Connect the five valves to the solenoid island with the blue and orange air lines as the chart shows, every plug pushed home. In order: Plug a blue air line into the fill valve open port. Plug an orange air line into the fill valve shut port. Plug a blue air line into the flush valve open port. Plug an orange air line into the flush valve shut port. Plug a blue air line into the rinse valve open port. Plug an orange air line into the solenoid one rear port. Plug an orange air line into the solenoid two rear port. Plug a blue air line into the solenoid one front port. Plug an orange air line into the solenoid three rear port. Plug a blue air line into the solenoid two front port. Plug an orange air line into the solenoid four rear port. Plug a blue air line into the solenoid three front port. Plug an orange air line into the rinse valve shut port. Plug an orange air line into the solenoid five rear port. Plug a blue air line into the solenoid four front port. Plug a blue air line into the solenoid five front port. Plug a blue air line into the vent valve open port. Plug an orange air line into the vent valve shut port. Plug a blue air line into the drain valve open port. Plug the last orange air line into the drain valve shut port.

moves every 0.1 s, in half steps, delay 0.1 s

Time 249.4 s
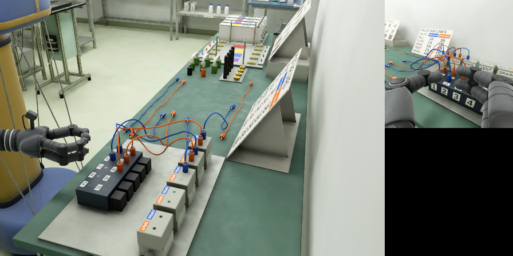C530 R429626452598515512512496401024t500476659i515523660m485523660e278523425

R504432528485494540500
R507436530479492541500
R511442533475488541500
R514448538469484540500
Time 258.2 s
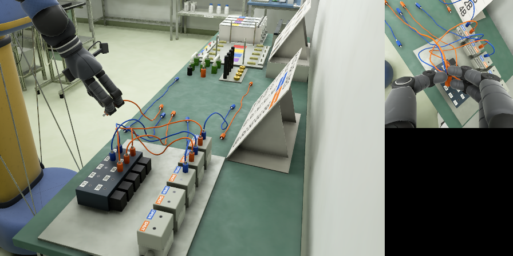C530 R447607453551586508549479415001t500486659i515505661m485513660e300507423

R487518418530540454500t500519487i500485490m500484491
R491524425531536453500
R492528436531528452500
R495532446526522452500
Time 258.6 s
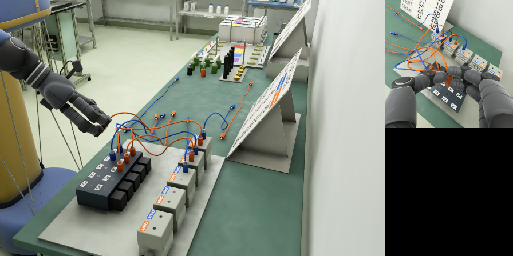C530 R446611436577564508519489402001t500486660i515505661m485513660e279512424

R499538460522516452500
R504542470518512454500
R507546483512508455500
R511550494506504453500
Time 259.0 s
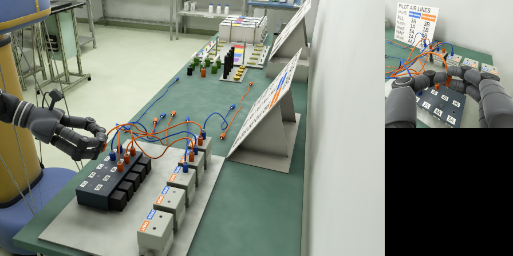C530 R447619429593536506508498400001t500486660i515505661m485513660e281518424

R513552502503504455500e597570502
R512550505503504460500
R511540508502502467500
R505532509501502477500
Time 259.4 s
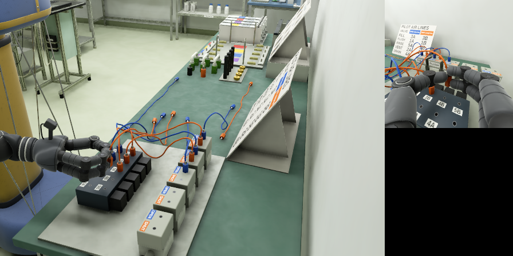C530 R450629428599510505505499400000t500486660i515504660m485513661e298532425

R500520509499502485500
R498512508500502491500
R498506505499500494500
R500504504500500496500
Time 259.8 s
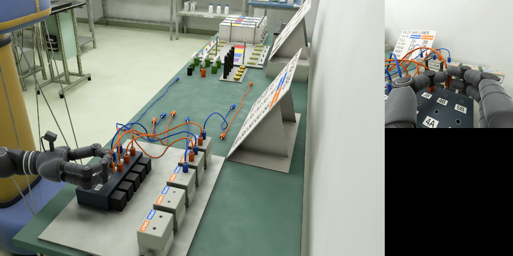C530 R450632429600502505505498400000t500486660i515504660m485513661e303538426

R502500504t500515490i500489493m500487493
Rt500514491i500489494m500488494
hold
hold
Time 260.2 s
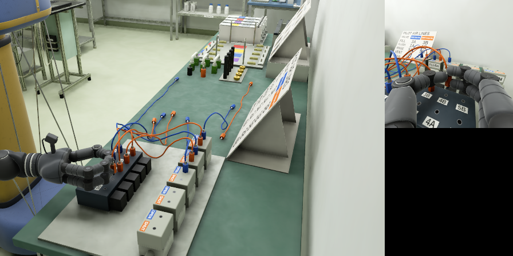C530 R451632429600501505505498400001t500486660i515504660m485513661e304539427

R489510506498500496500
R484522509497500495500
R490520507t500516490i500488493m500487493
R503508505
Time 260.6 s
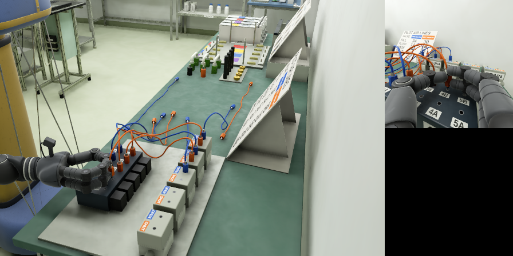C530 R449636430600499505505497400001t500486660i515504660m485513661e306543428

R506502503
R506502503
R502504504t500517488i500487491m500485491
R499504503t500519487i500485490m500484491
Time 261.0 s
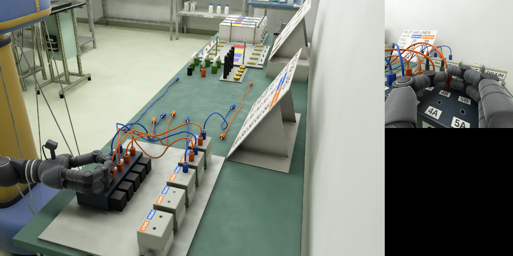C530 R450637430600499505505497400000t500486660i515504661m485513661e307544428

R499506503t500520486m500483490
R497508504
R497508504
hold
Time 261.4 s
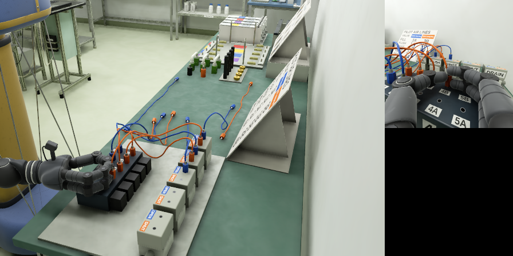C530 R450637430600499505504497400000t500486660i515504661m485513661e307545428

hold
hold
R499510503
R499516503
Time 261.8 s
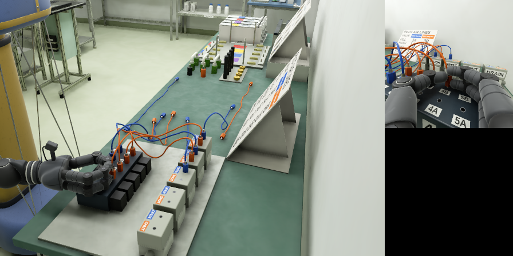C530 R450638429600498505504497400000t500486660i515504661m485513661e307545428

R497520504
R496524502
R498518501
hold
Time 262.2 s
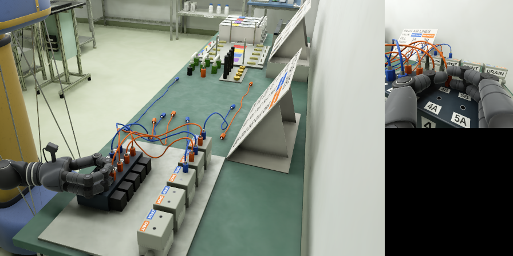C530 R450639429600499505505496400000t500486660i515504661m485513661e308546429

R498512501
R497506504
R497502504
R497500504
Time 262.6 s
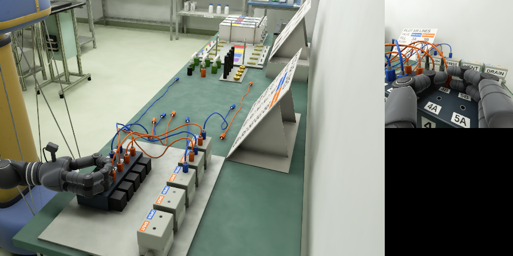C530 R450639429600500505505496400000t500486660i515504661m485513661e307545428

hold
hold
R497498504t500517488i500488492m500485492
Rt500507494i500500496m500495495
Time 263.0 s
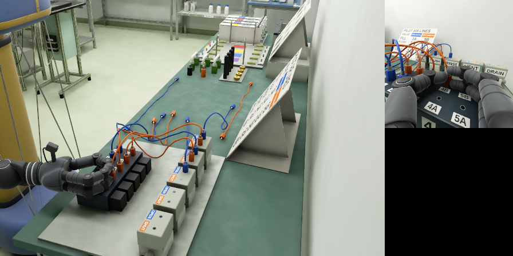C530 R450639429600499505505496400000t500486660i515504661m485513661e307545428

R497496504t500495497i500512499m500505498
Rt500490499i500516499m500509499
R497496504t500489501i500516500m500510500
Rt500493501i500510501m500509501
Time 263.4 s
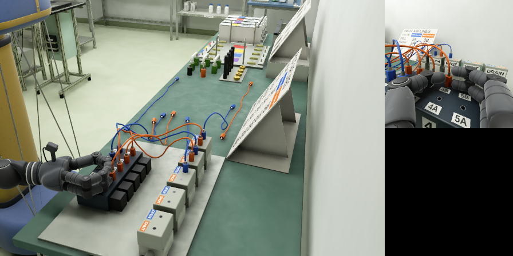C530 R450638430600499505505497400019t500478659i515519660m485520660e307545428

R496496502t500498500i500504501
R490494503
R476490502
R466486500i500499500m500499500
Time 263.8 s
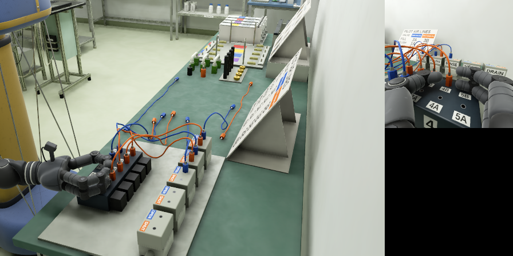C530 R448638430600499505504497400026t500476659i515523660m485525660e305544428

R473488501m500497500
R490494503
hold
hold
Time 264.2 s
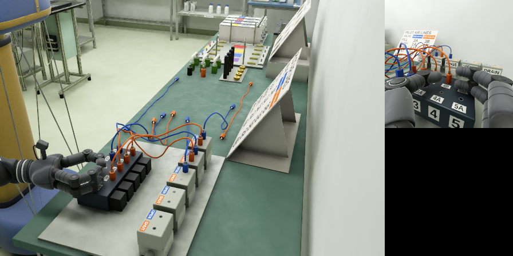C530 R444637430600499505505497400024t500476659i515522660m485523660e303543428

hold
hold
R464478506
R441460514498500501500
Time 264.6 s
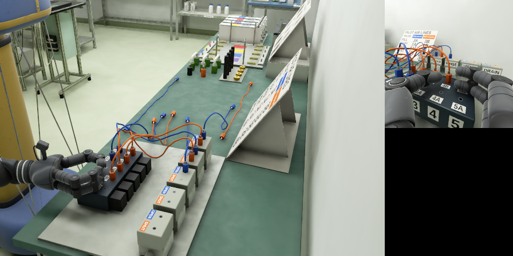C530 R442636430600499504504497400024t500476659i515522660m485523660e300542427

R458432536497500504500
R499412562494500510500
R533406573483498519500
R550416575469496526500
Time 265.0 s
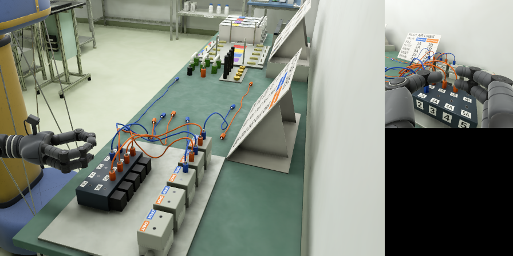C530 R440620440600506503504491400024t500476659i515522660m485523660e287528425

R555430577457492530500
R555444577447486533500
R556454574439482535500e513462495
R555464572432476535500e534470495
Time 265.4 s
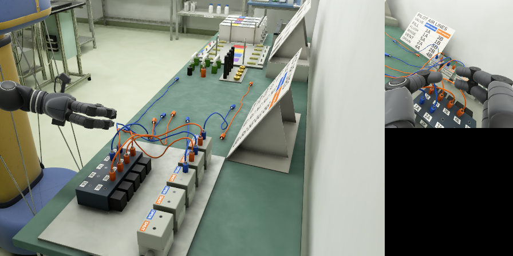C530 R452609455596529504516460410024t500476659i515522660m485523660e284520424

R560466577422468536500
R557470576423464535500
R548480567429460532500
R548482563430456531500
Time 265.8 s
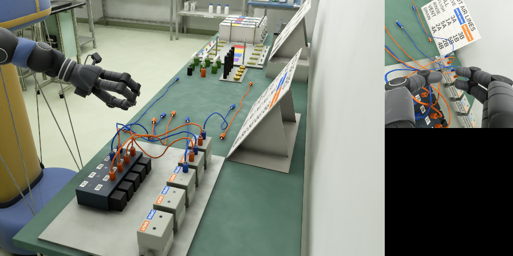C530 R464605470585553504548427451024t500476659i515522660m485522660e298516423

R549486560430452531500e615466506
R549488560433448532500
R550488562436442533500
R549490565440440533500
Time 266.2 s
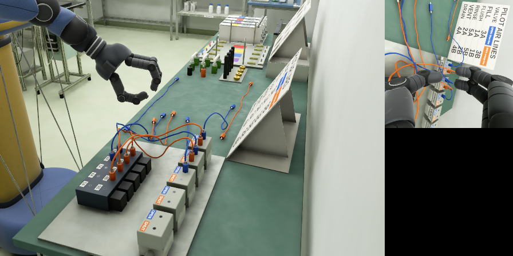C530 R474604482570572504571431513024t500476659i515522660m485522660e323508425

R549492565445438532500e646444541
R551494564449436532500e652436554
R552494565456434533500
R552496565461434533500e642470568
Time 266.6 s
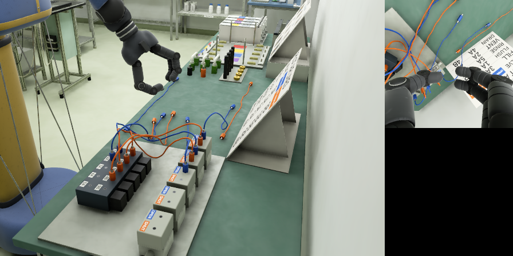C530 R485603494550586503563461568024t500476659i515522660m485522660e354496435

R552498567465436533500e635496572
R552502570472436531500
R552504570475438530500
R552500567479442528500
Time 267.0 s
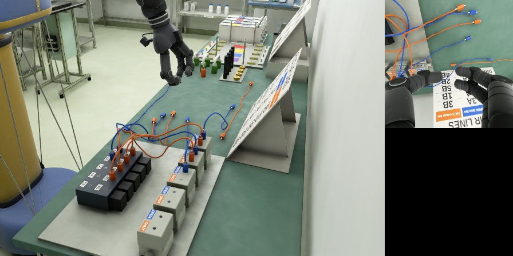C530 R496604507528596502527490596024t500476659i515522660m485522660e381492451

R551502568483444527500
R552504570488444525500
R553506569490444524500
R557506571491444521500
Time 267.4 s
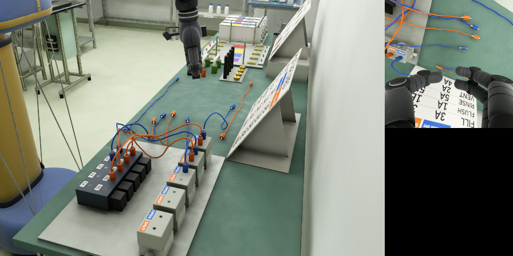C530 R507605521509600501486500599024t500476659i515522660m485522660e405488474

R561508578493442517500e593526629
R562514585497440511500e581538624
R564522588498438505500e571530626
R567524589497438499500e564522629
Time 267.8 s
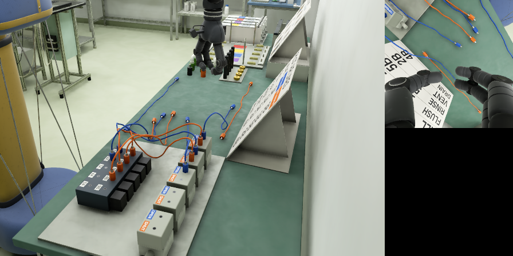C530 R521609538499600501444499583024t500476659i515522660m485522660e422492501

R566534587498440496500
R561550583499446498500
R555570577499452498500
R547586565498464496500
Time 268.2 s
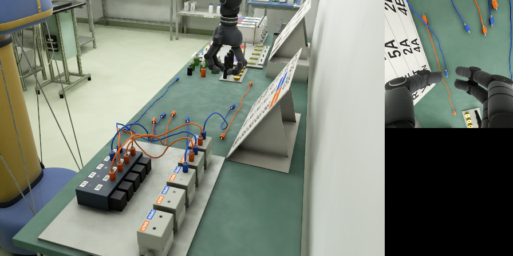C530 R535619556498600501416498554024t500476659i515522660m485522660e433500528

R539594551498476496500
R526590536498488496500
R515578524
R503558510
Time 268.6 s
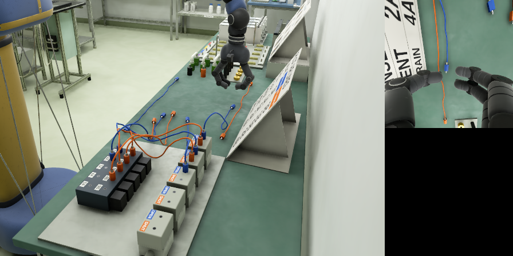C530 R542638564498600500410499543024t500476659i515522660m485522660e437518549

R497540504499500498500
R497522499
R496512500
R495506498
